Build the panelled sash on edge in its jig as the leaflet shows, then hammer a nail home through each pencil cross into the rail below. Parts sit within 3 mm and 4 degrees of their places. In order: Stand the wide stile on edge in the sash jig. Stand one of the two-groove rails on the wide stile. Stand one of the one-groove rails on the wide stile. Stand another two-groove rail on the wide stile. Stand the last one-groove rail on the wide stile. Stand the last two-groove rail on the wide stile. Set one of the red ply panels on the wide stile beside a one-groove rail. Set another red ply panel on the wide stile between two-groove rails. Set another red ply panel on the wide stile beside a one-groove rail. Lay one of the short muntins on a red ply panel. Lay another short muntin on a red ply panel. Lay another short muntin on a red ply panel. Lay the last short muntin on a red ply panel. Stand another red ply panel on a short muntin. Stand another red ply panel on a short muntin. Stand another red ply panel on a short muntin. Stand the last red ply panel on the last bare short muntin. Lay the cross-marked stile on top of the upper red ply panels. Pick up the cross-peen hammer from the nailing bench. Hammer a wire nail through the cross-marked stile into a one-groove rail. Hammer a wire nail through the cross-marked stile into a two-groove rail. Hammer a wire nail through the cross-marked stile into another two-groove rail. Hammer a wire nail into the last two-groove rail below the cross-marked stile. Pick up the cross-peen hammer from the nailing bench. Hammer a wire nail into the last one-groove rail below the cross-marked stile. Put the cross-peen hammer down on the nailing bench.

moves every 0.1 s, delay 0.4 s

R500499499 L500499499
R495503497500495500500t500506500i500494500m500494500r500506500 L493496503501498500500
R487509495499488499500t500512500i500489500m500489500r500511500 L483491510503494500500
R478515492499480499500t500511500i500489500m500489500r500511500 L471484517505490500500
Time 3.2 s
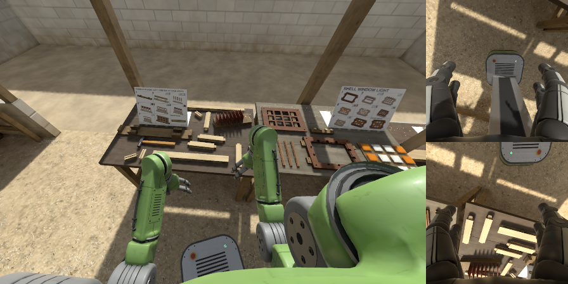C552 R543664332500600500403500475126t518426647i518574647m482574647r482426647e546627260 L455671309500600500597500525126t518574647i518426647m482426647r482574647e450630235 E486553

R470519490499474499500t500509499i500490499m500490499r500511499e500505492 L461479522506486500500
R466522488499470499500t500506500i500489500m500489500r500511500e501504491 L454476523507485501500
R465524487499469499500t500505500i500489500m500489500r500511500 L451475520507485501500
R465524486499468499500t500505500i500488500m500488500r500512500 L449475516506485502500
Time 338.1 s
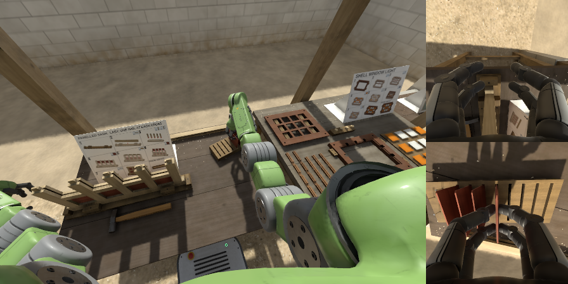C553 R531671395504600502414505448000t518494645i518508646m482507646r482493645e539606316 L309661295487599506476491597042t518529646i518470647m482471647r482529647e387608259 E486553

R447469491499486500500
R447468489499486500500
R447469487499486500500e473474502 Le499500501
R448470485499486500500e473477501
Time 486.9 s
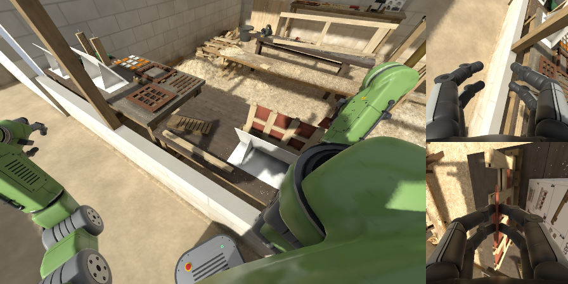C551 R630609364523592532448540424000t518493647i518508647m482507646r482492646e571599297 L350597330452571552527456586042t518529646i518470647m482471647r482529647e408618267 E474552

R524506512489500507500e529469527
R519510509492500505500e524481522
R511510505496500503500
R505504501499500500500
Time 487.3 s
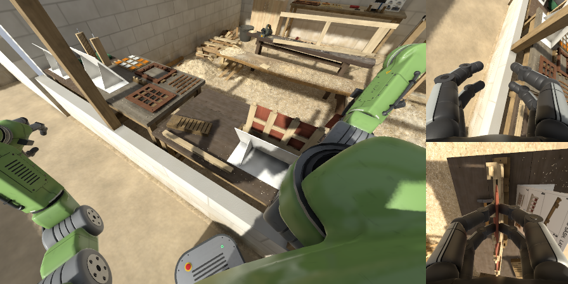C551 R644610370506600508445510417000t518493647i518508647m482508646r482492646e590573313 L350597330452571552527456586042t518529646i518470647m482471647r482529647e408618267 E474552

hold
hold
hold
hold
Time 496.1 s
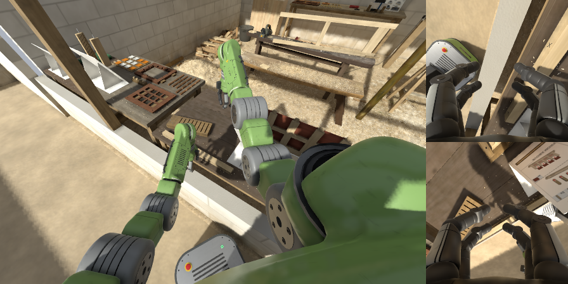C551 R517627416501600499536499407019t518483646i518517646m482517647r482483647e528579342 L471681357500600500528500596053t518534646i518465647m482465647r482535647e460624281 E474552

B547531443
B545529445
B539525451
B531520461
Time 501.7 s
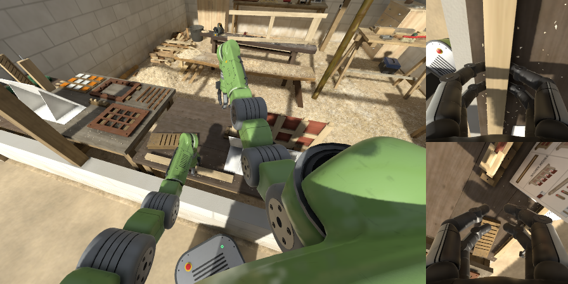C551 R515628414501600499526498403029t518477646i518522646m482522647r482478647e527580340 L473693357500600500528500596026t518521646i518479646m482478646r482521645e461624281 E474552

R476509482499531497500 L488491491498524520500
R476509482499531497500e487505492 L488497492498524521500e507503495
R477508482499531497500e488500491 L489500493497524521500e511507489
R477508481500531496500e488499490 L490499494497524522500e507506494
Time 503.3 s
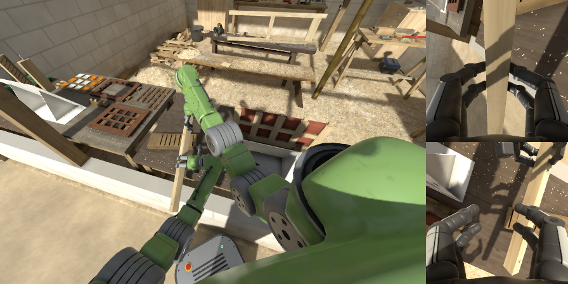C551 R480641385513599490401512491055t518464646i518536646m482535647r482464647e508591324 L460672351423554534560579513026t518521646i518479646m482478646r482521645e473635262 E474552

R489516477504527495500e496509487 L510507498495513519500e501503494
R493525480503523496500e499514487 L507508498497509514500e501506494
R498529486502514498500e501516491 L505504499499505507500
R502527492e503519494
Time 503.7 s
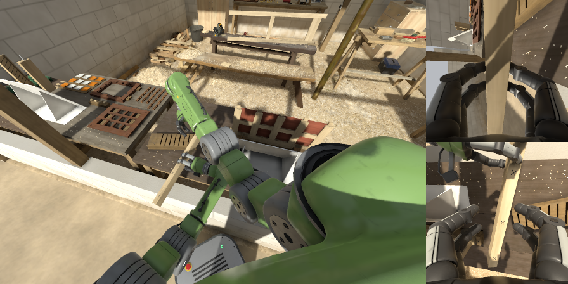C551 R474644376516598489408519535055t518464646i518536646m482536647r482464647e505594319 L464669352419531549531595492026t518521646i518479646m482478646r482521645e474638257 E474552

R503516496500501500500e502513497 Le500500500
R502507498
hold
hold
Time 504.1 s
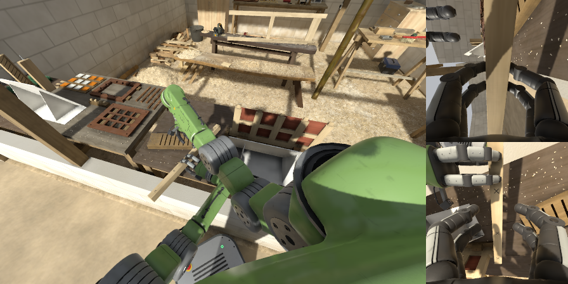C551 R472653370517598488419521555055t518464646i518536646m482536647r482464647e505599314 L466669352420522556517598487026t518521646i518479646m482478646r482521645e474639255 E474552

R501510496499500501500
R503520494
R504525494499500501500
R504522495
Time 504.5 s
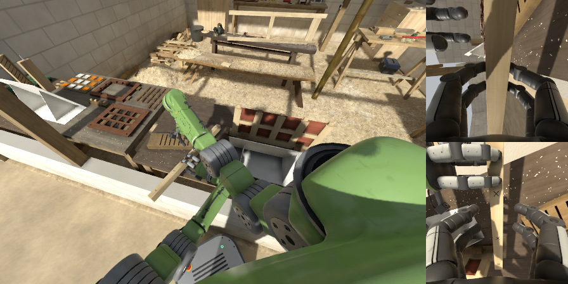C551 R473655370517598488419521555055t518464646i518536646m482536647r482464647e506601314 L466670352420522555517598487026t518521646i518479646m482478646r482521645e474639255 E474552

R504522495
R503519496
R502511498
hold
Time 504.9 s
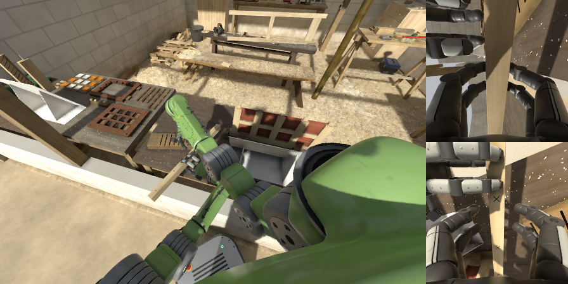C551 R474664368516598487419521554055t518464646i518536646m482536647r482464647e507608313 L466670352420522555517598487026t518521646i518479646m482478646r482521645e474639255 E474552

R500501499
hold
Rt500503500i500497500m500497500r500503500
Rt500505500i500495500m500495500r500505500
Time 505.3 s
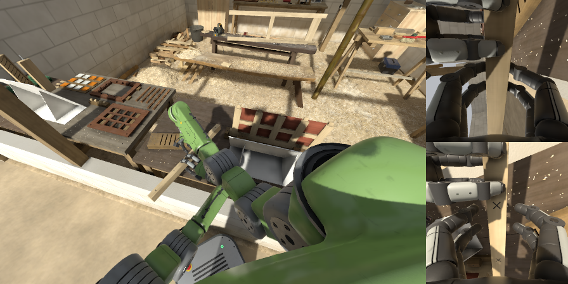C551 R475669367516598487419521554055t518464646i518536646m482536647r482464647e508611312 L466670352420522555517598487026t518521646i518479646m482478646r482521645e474639255 E474552

Rm500495500r500505500
Rt500505500i500495500m500495500r500505500
Rt500505500i500495500m500495500r500505500
Rt500505500m500495500r500505500
Rt500505500i500496500m500495500r500505500
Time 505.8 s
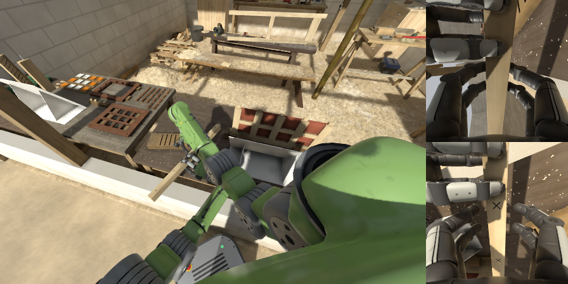C551 R475669367516598487419521554049t518468646i518533646m482533647r482467647e508611312 L466670352420522555517598487026t518521646i518479646m482478646r482521645e474639255 E474552

Rt500505500i500496500m500495500r500505500
Rt500505500i500496500m500495500r500505500
Rt500505500i500496500m500495500r500505500
Rt500505500i500496500m500495500r500505500
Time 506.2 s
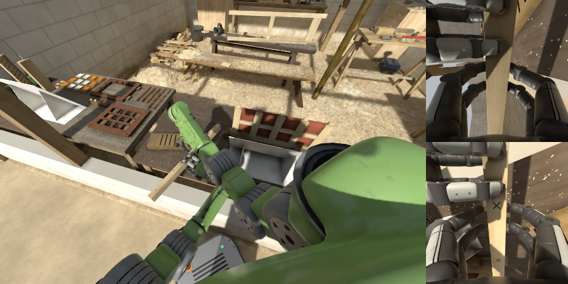C551 R475669367516598487419521554038t518474646i518528646m482527647r482473647e508611312 L466670352420522555517598487026t518521646i518479646m482478646r482521645e474639255 E474552

Rt500500501i500496500m500494500r500505500
Rt500499500i500496501m500499500r500502500
Rt500502499i500499500m500497499r500502499
Rt500515494i500483493m500480492r500520492 Li500545472m500544473r500459477
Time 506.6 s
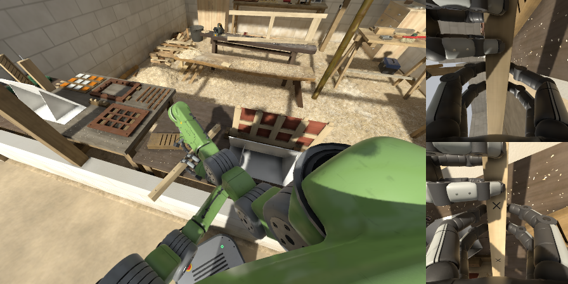C551 R475669367516598487419521554028t518479647i518523646m482522647r482479647e508611312 L466670352420522555517598487026t518521646i518479646m482478646r482521645e474639255 E474552

Rt500527488i500466482m500463481r500536481
Rt500534482i500456472m500454470r500546471
Rt500532482i500457473r500544471 L500501498t500476489i500536481m500535482r500467485
Rr500544472 Lt500492497i500514496m500513496r500488497
Lt500501500i500500501m500500501r500500501
Rt500531483r500543472 Lt500501500i500499500m500499500r500501500
Lt500501500i500499500m500499500
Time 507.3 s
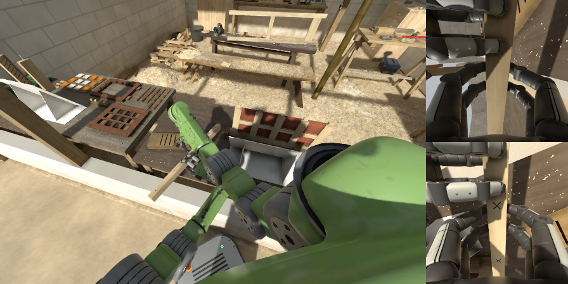C551 R475669367516598487419521554021t518482646i518519646m482519646r482482646e508611312 L466670352420522555518598487026t518521646i518479646m482478646r482521646e474639255 E474552

Lt500501500i500498499m500498499r500501499
Lt500505499i500494499m500495499r500505499
Lt500513500i500487499m500488500r500512500
Li500488500m500488500r500513500
Li500492500r500509500
Lr500504500
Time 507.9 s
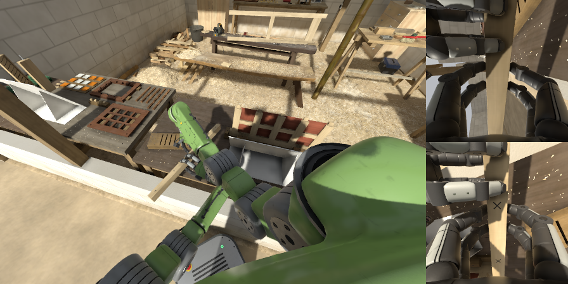C551 R475669367516598487419521554021t518483646i518520646m482519646r482482646e508611312 L466670352420522555518598487035t518526646i518475647m482475646r482525646e474639255 E474552

Lm500499500
hold
hold
L509498493
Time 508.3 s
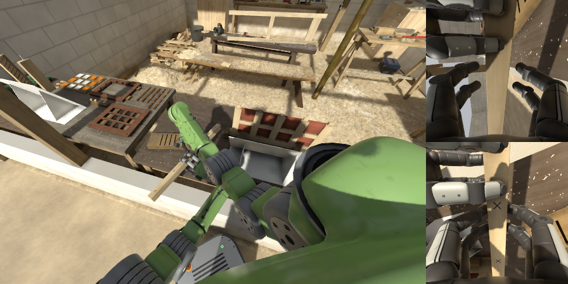C551 R475669367516598487419521555021t518483646i518520646m482519646r482482646e508611312 L466670352420522555518598487058t518537646i518463646m482463646r482537646e474639255 E474552

L518495487
L526493482
R500497499500501500500 L527493481
R500486501503507499500 L524493483
R499473503506513497500 L518495487
R498464504508517496500 L510497492
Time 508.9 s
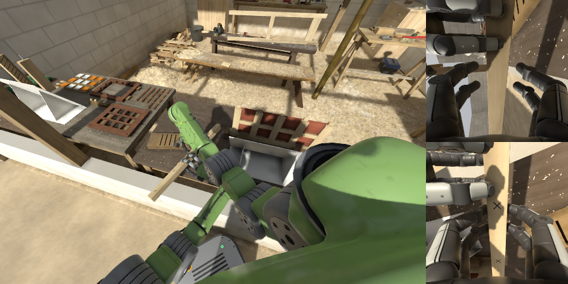C551 R475669367516598487419521555021t518483646i518520646m482519646r482482646e508611312 L471669348420522556518598487058t518537646i518463646m482463646r482537646e476639253 E474552

R497460504508519495500e495472501 Le502499501
R500460506508520494500e495466501 Le501500501
R505461508509520494500e496467502 Le500500501
R513465511509519493500
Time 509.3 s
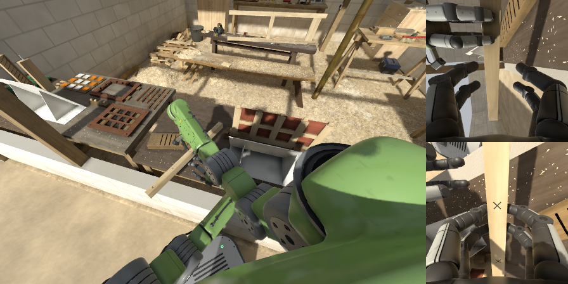C551 R475662368517598490427520565021t518483646i518520646m482519646r482482646e507608311 L480666342420522556518598487058t518537646i518463646m482463646r482537646e479639251 E474552

R521469515508518492500
R533475519507517491500
R542479522507516492500
R548483523506516496500
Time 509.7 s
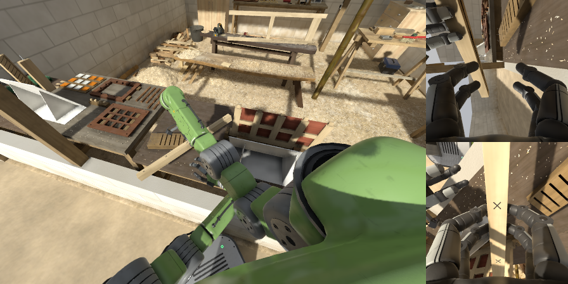C551 R476646372523597497449515585021t518483646i518520646m482519646r482482646e506596312 L480666342420522555518598487058t518537646i518463646m482463646r482537646e479638252 E474552

R550484522505516501500
R552484520504516507500
R551485517503516511500
R549486515503516514500e535497509
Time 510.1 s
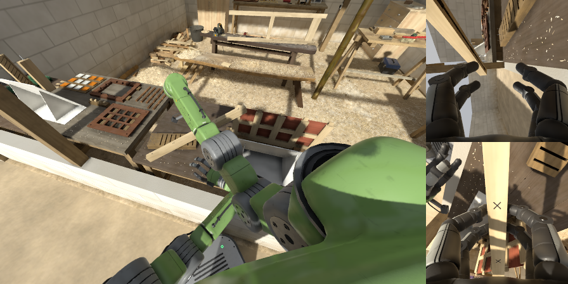C551 R490636380534594500473510596021t518483646i518519646m482519646r482482646e510590316 L480666342420522555518598487058t518537646i518463646m482463646r482537646e479638251 E474552

R547487514503515516500e535495508
R548487513503515516500e536495507
R551487512503514515500e536493507
R553489510502513512500e535493506
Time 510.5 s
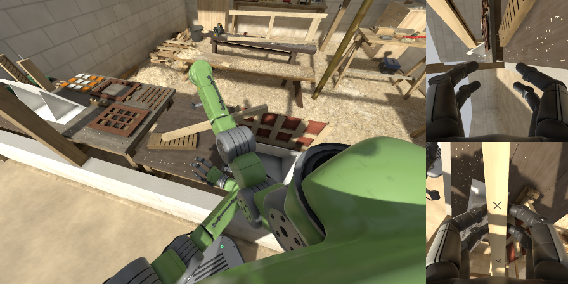C551 R511630389523597498495503600021t518483646i518519646m482519646r482482646e523589320 L480666342420522556518598487058t518537646i518463646m482463646r482537646e479638251 E474552

R554490507502510509500e532494505
R553493503501507505500e529495504
R552494500501505501500e526494502 Le500500500
R552496498e523494502
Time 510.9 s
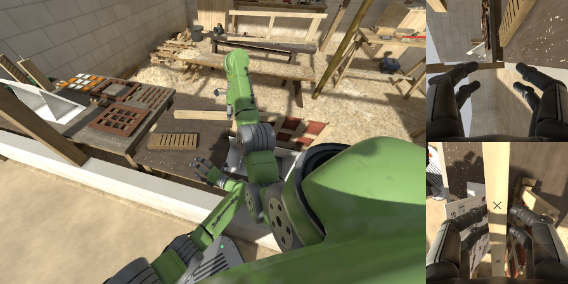C551 R531626395501600499516501599021t518483646i518519646m482519646r482482646e537587323 L480666342420522556518598487058t518537646i518463646m482463646r482537646e479638252 E474552

R553496498500502498500e523492501 Le500501500
R552496497500502498500e523494503
R552496497500502497500e523495504
R552496497e523494504
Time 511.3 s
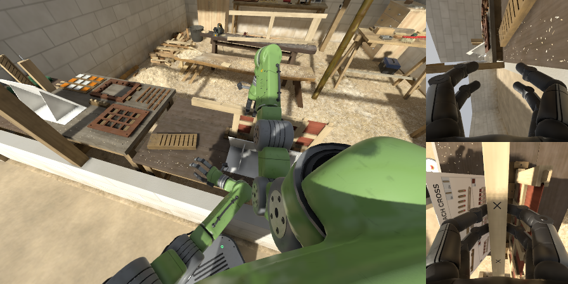C551 R552623397495600500526501597021t518483646i518520646m482519646r482482646e548585324 L480667342420522556518598487058t518537646i518463646m482463646r482537646e479638252 E474552

R550497498500501498500e523493505
R543500498500501498500e520496504
R533504499501501498500e516499503
R523510500e511504502
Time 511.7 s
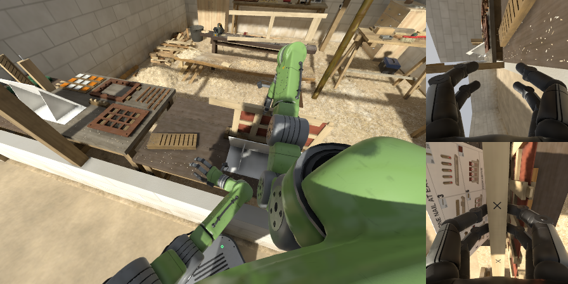C551 R574622396497600500528501596021t518483646i518519646m482519646r482482646e558582326 L480666342420522555518598487058t518537646i518463646m482463646r482537646e479638251 E474552

R515514501e508509503 Le500501500
R508511500
hold
hold
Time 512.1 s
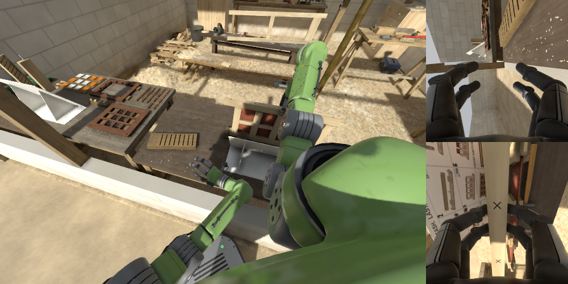C551 R591622397499600500529500596021t518483646i518519646m482519646r482482646e565581327 L480666342420522556518598487058t518537646i518463646m482463646r482537646e479639251 E474552

hold
R498499499500501500500
R499499499
R503499503
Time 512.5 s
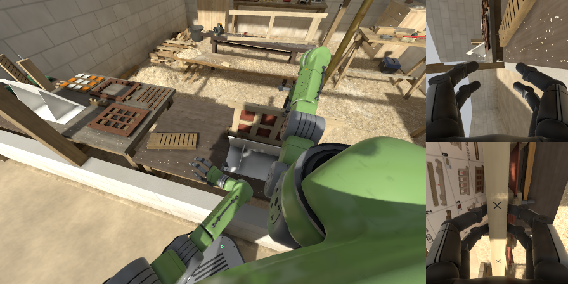C551 R595626397500600500529500596021t518483646i518519646m482519646r482482646e566583328 L480666342420522555518598487058t518537646i518463646m482463646r482537646e479639251 E474552

R509500509500499501500
R514500514
R516501516501499501500
R513503514501499501500
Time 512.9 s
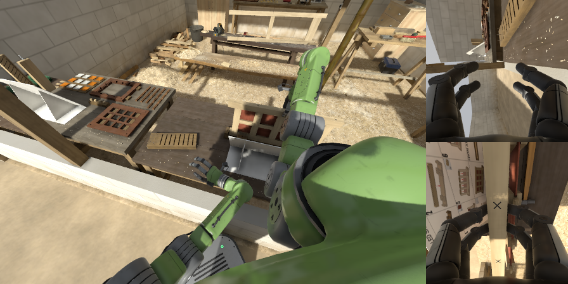C551 R594626397500600500530500595021t518483646i518519646m482519646r482482646e566582329 L480666342420522555518598487058t518537646i518463646m482463646r482537646e479639251 E474552

R508505508
R503506502
R501506500
R500506499
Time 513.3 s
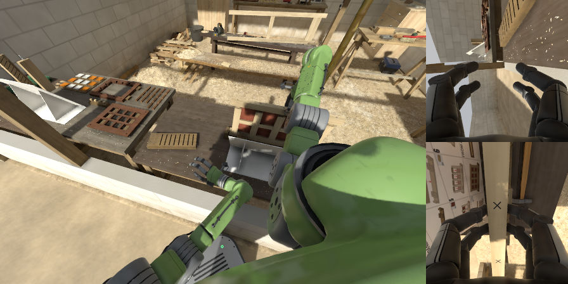C551 R600627404498600499529501596021t518483646i518520646m482519646r482482646e571578335 L480666342420522556518598487058t518537646i518463646m482463646r482537646e479639251 E474552

R500506498501500500500
R499508498
R499510498
R499508499
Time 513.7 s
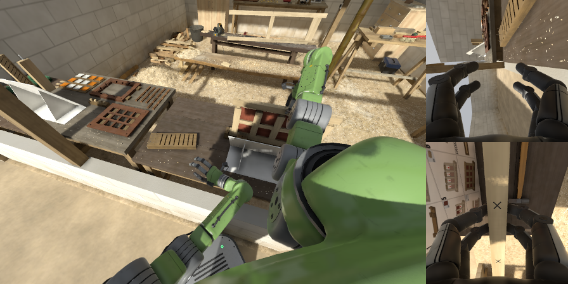C551 R602630405498600499528501596021t518483646i518519646m482519646r482482646e572579336 L480666342420522555518598487058t518537646i518463646m482463646r482537646e479639251 E474552

R499504499
hold
hold
hold
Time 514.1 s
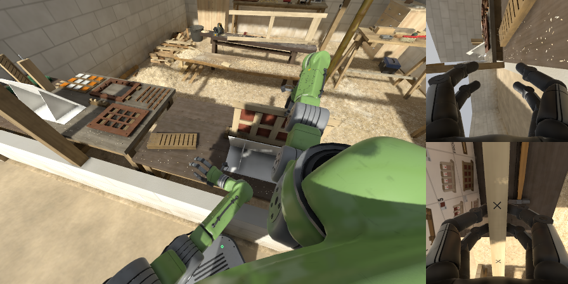C551 R602634405498600500528501596021t518483646i518519646m482519646r482482646e571582335 L480666342420522555518598487058t518537646i518463646m482463646r482537646e479639251 E474552

Rt500518492i500474488m500472487r500526488
R499501498t500502499i500497499m500497499r500503499
Rt500499500i500501500m500501500r500499500
Rt500499500i500501500m500501500r500499500
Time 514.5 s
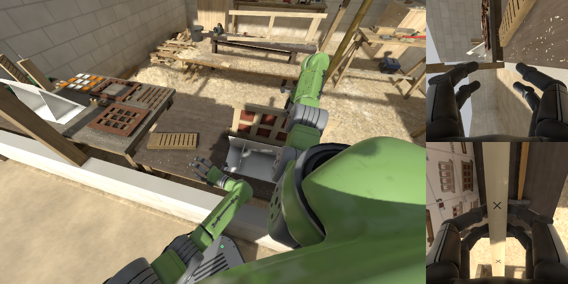C551 R602634406498600500528500596021t518483646i518519646m482519646r482482646e572582336 L480666342420522555518598487058t518537646i518463646m482463646r482537646e479639252 E474552

Rt500499500i500501500m500501500r500499500
Rt500498500i500501500m500501500r500498500
Rt500491500i500508500m500508500r500491500
R500500499t500487500i500512500m500512499r500488500
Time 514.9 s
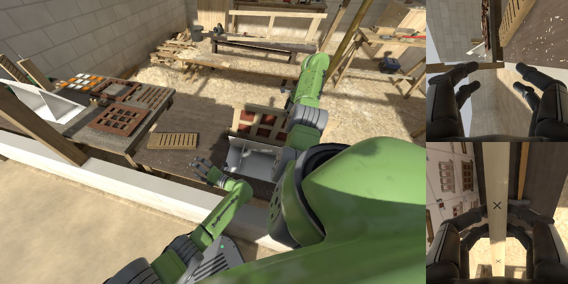C551 R602634405498600500528500596025t518480646i518522646m482522647r482480646e572582335 L480666342420522555518598487058t518537646i518463646m482463646r482537646e479639252 E474552

Rt500490500i500509500m500509499
Rm500505500
hold
hold
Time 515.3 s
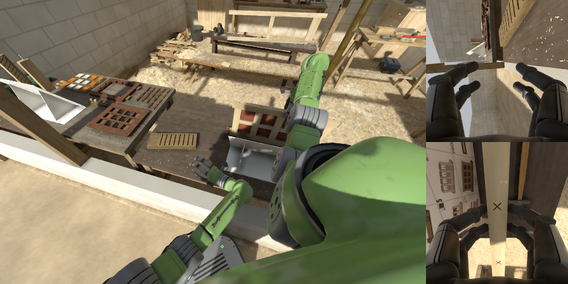C551 R601634405498600500528501596036t518474646i518526646m482526647r482475646e572582335 L480666342420522555518598487058t518537646i518463646m482463646r482537646e479639251 E474552

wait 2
R499485498
R497471498500499499500
R486465499503496498500
R471472498505492498500
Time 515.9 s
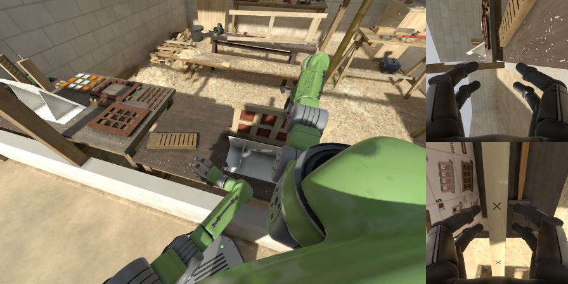C551 R602634405498600500528500596050t518467646i518533646m482533647r482467646e572582335 L480666342420522555518598487058t518537646i518463646m482463646r482537646e479639251 E474552

R455482497507489498500e473511484
R443491496508486497500
R437496494509485498500
R437496492509486498500
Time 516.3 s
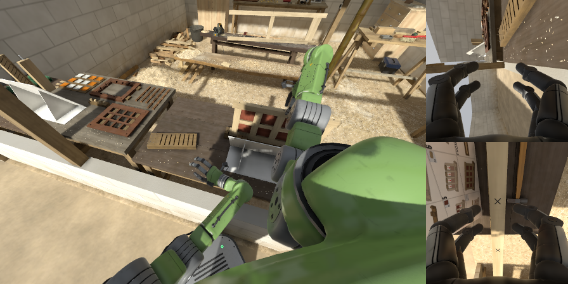C551 R598624405500600503525497597050t518467646i518533646m482533647r482467646e568579334 L480666342420522555518598487058t518537646i518463646m482463646r482537646e479639251 E474552

R438495491509487499500
R438495490508487499500
R437494490508487500500
R437493490508488501500e475513483
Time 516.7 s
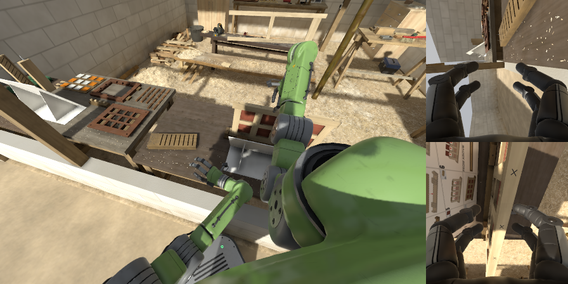C551 R576620404502599516506484599050t518467646i518533646m482533647r482467646e555590325 L480666342420522555518598487058t518537646i518463646m482463646r482537646e479638252 E474552

R438493490507488501500e476510484
R438493490507488501500e477508485
R438492491508489501500e478510488 Le500501500
R438491491508489502500
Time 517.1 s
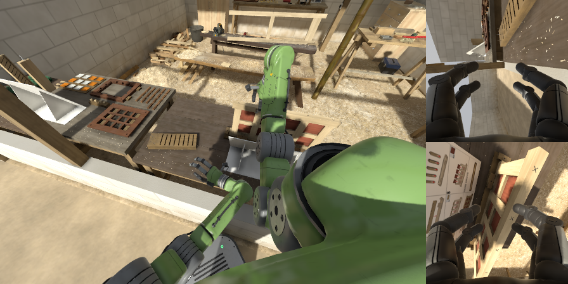C551 R551617401500596528488472595050t518467646i518533646m482533647r482467646e544597317 L480666342420522555518598487058t518537646i518463646m482463646r482537646e479638252 E474552

R439491490507489502500
R440491490507489502500
R440490489508489502500
R441489489508488503500
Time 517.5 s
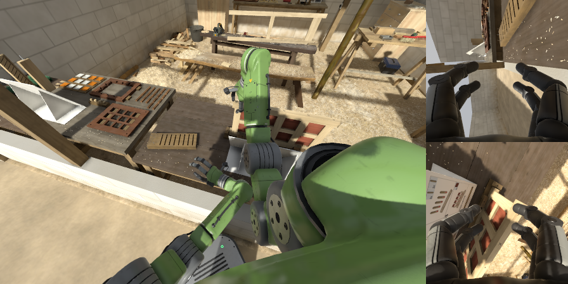C551 R525613398494592538473461588050t518467646i518533646m482533647r482467646e534601311 L480666342420522555518598487058t518537646i518463646m482463646r482537646e479638252 E474552

R444489488507488503500
R448488488507489503500
R458491489505492503500e487502495
R469493492504494502500e491500496
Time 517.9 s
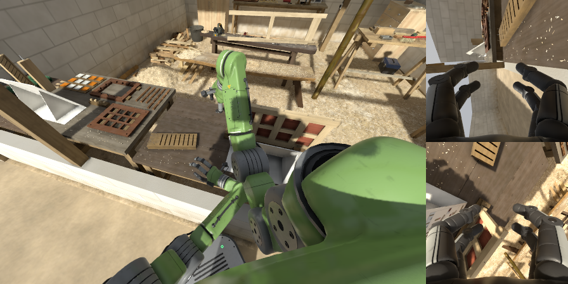C551 R500609394485587546461452579050t518467646i518533646m482533647r482467646e526604309 L480666342420522555518598487058t518537646i518463646m482463646r482537646e479638252 E474552

R484497495e496500497
R494499497501498501500
R500500499
hold
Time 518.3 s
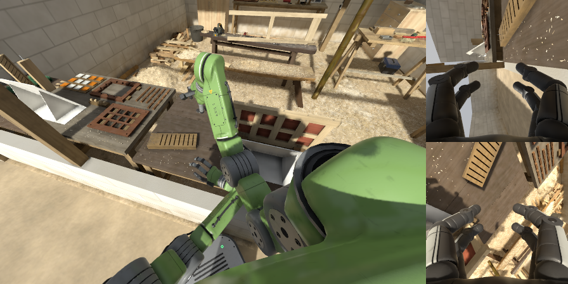C551 R481605390476583551453444569050t518467646i518533646m482533647r482467646e520605307 L480666342420522555518598487058t518537646i518463646m482463646r482537646e479638252 E474552

hold
hold
L499500500
L497499503
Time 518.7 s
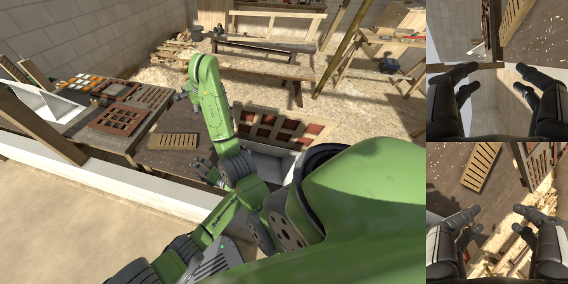C551 R478604390473582551452443566050t518467646i518533646m482533647r482467646e519605307 L480666342420522555518598487058t518537646i518463646m482463646r482537646e479638252 E474552

L493496508502500500500
L487493515504501500500
L481489522506501499500
L475486528507502499500
L469482533509503498500
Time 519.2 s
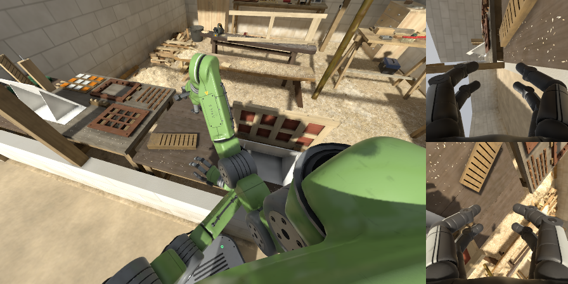C551 R478604390473582551452443566050t518467646i518533646m482533647r482467646e519605307 L479665344420521556518598488058t518537646i518463646m482463646r482537646e479638252 E474552

L463479537511504498500
L457475540513505498500
L451472541514506498500
L445469540515507497500
